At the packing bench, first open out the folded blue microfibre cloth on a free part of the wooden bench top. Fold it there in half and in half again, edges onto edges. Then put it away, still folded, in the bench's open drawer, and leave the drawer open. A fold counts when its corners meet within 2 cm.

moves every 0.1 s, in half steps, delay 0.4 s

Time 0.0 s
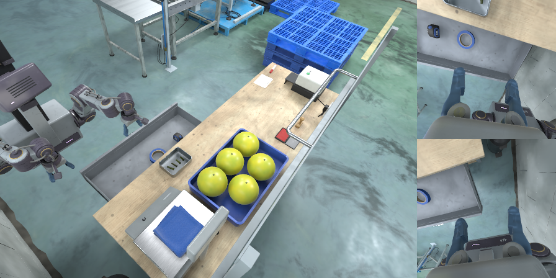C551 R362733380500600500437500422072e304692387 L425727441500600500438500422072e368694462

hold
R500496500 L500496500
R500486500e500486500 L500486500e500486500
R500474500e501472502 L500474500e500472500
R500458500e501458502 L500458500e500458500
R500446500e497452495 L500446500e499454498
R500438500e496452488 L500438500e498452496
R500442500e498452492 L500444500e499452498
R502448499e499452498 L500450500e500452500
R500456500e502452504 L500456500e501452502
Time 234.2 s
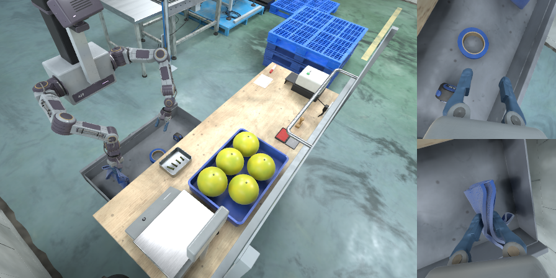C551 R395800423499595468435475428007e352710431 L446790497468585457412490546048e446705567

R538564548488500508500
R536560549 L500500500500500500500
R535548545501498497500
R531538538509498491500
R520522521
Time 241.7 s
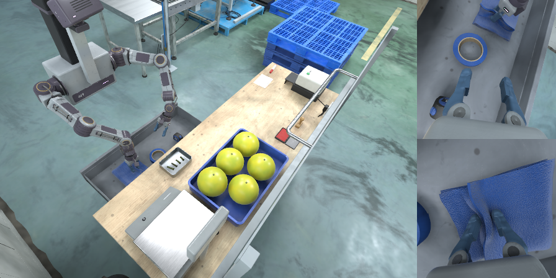C551 R410826443512596476438488423019e363733448 L444795493464582455414490551051e446711562

hold
hold
hold
hold
R500498500497500504500
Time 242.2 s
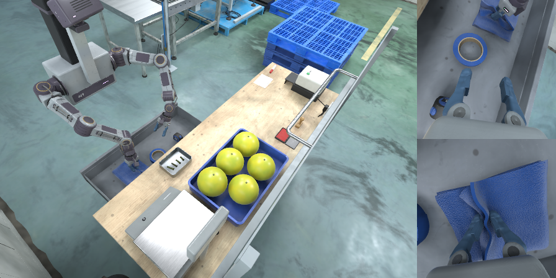C551 R410826443511596475438487423007e363733448 L444795493464582455414490551051e446711562

R498488496483500515500
R498474496466500526500
R501464502463500528500
R504464507469500523500
R515468517
R533472530492500502500e510524585
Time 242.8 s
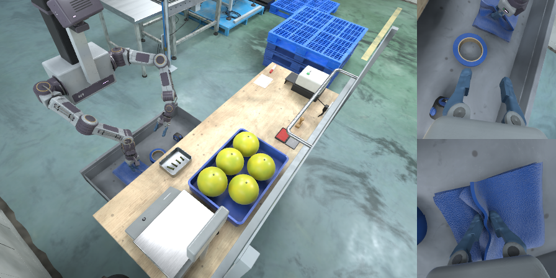C551 R410825442506595470439480424006e365733451 L444795493464582455414490551051e446711562

R534482534497500499500e502524569
R514496527497502504500e500516543
R500508518e499508516
R503512514e497506504
R506512512501502502500e497506499
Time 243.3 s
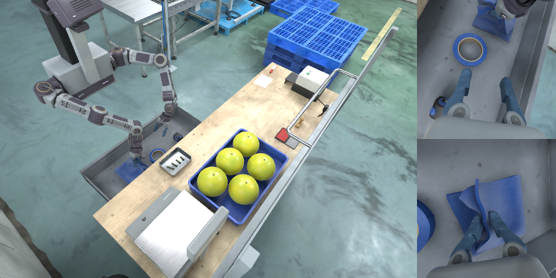C551 R415817446497589455442462428006e371735471 L444795493464582455414490551051e446711562

Re495506498
R503504501500500500500
hold
hold
hold
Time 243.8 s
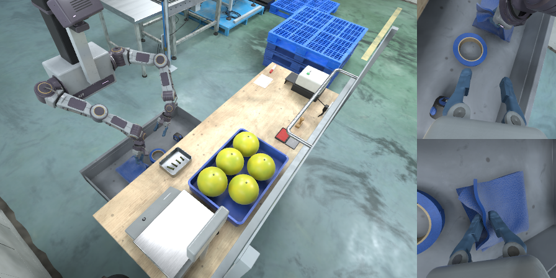C551 R416819450494589454443459429006e371738476 L444795493464582455414490551051e446711562

hold
hold
hold
R502500499
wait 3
R504516498512500489500e485516458
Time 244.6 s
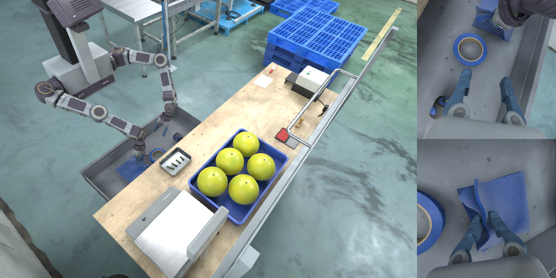C551 R417819450494589454443459429006e371738476 L444795493464582455414490551051e446711562

R502532499523500479500
R496536497529500478500
R496530500530500480510
R499516503527500482509
R502506504523500484524
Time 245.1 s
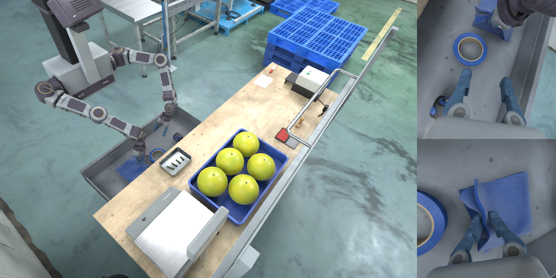C551 R418820450498590457441464427006e371739474 L444795493464582455414490551051e446711562

R502500504516500487500
R505500504511500490514
R509500509508500494500
R514500513505500497504
R518500518502500499497
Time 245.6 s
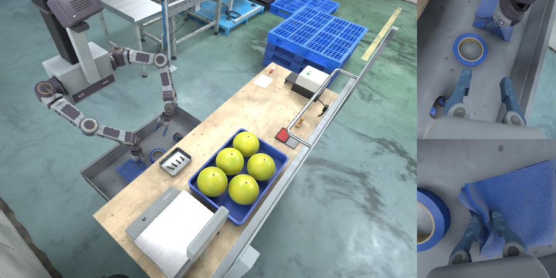C551 R417825450511596475438488423015e362744457 L444795493464582455414490551051e446711562

R522500520500500500497
R520500521
R515494517
R509470509
R503442501
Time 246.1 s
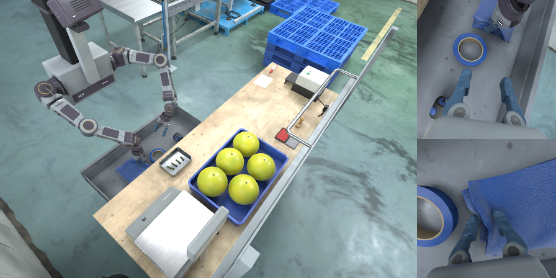C551 R420825453515597480438493422023e362744456 L444795493464582455414490551051e446711562

R489428488508500498500
R472426472517500498500
R447430444530500493500e426492392
R432438429538500491500e405488385
R443458442530500493500e424488418
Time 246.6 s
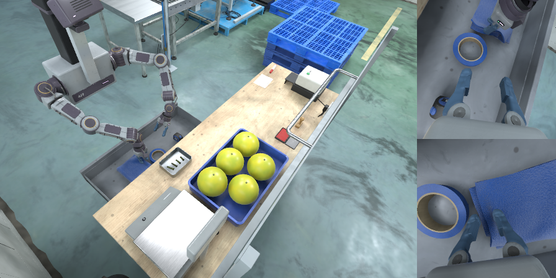C551 R423818456515597480438493422023e364742458 L444795493464582455414490551051e446711562

R469480471
hold
hold
hold
hold
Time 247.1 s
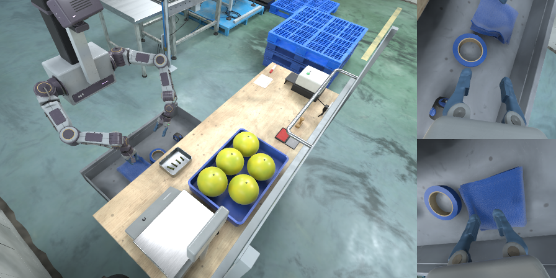C551 R411805445520598500438513423023e349738436 L443795493464582455414490551051e446711562

hold
R503502501488464504497e516478501
R507504501476430506494
R510506502470410507500
R513508503470410507494
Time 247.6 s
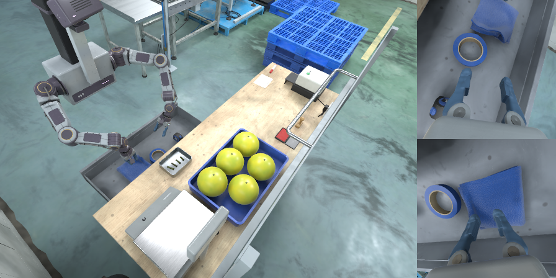C551 R411805445520598502438514423023e348738435 L444795493464582455414490551051e446711562

R513512500470414507500
R518514500471420506497
R521516501475428504500e521496519
R521520501479438502500
R521524502481446503500
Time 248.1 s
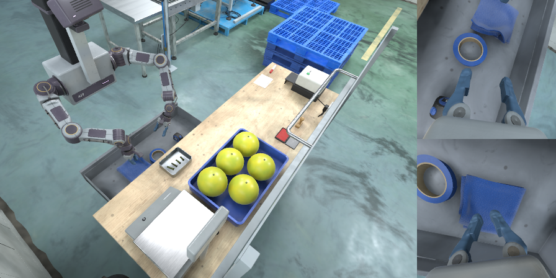C551 R413806445517598494488496401013e353733436 L444795493464582455414490551051e446711562

R523526501484454504496
R525528501486462503500
R528530501489470501494
R526532502493480499500
R526534502496488500500
